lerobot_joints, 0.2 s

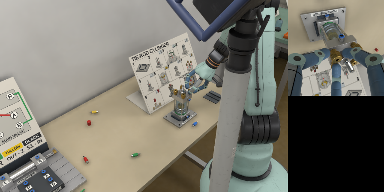R joints 36 18 125 48 44 -137, 387 -135 167, 29 38 -88, 37 80 47, 27, tips 0 -21 147, 19 11 147, -18 11 146. Torso joints 320. Base. Camera -307 653 916, 64 -47 -61, -60 -80 0
{"j1.pos": 36.2, "j2.pos": 17.9, "j3.pos": 124.8, "j4.pos": 47.6, "j5.pos": 44.3, "j6.pos": -137.5, "grip.pos": 19, "thumb_x.pos": 0.0, "thumb_y.pos": -21.0, "thumb_z.pos": 146.9, "index_x.pos": 18.6, "index_y.pos": 10.8, "index_z.pos": 147.1, "middle_x.pos": -18.0, "middle_y.pos": 11.3, "middle_z.pos": 146.1, "t1.pos": 319.8, "forward.pos": 0.0, "left.pos": 0.0, "turn_left.pos": 0.0}

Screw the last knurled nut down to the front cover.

{"j1.pos": 36.2, "j2.pos": 18.1, "j3.pos": 124.7, "j4.pos": 47.5, "j5.pos": 44.4, "j6.pos": -162.9, "grip.pos": 14, "thumb_x.pos": 0.0, "thumb_y.pos": -15.0, "thumb_z.pos": 146.9, "index_x.pos": 13.6, "index_y.pos": 7.8, "index_z.pos": 147.1, "middle_x.pos": -15.0, "middle_y.pos": 8.3, "middle_z.pos": 147.1, "t1.pos": 319.8, "forward.pos": -0.1, "left.pos": 0.0, "turn_left.pos": 0.0}
